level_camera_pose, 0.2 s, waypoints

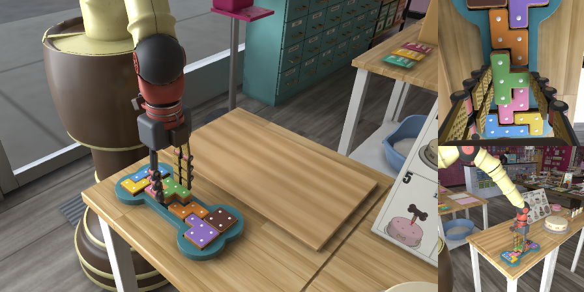R -94 516 574, 0 100 0, -69 0 -73, 50. Camera 569, 1 58 81, 100 -1 0
R477629394500600500431500427050

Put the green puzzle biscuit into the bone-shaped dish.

R477629393500600500431500427044
